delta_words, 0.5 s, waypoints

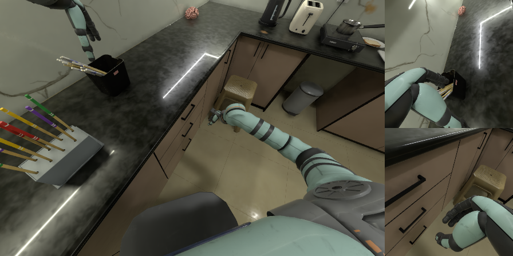R 125 563 400, -50 86 -7, 31 25 92, 21, tips 13 25 103, 18 56 105, 3 60 105. L -233 167 336, 0 100 0, 28 0 -96, 81, tips 13 10 103, 18 -89 104, 3 -90 105. Base. Camera 682, 4 84 54, 100 -5 0

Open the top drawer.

R left 35 down 33 away 44 tipnear 12 cw 23 tipleft 20 open 11t499492501i500505501m500501501 L right 0 tipaway 0 B500500500
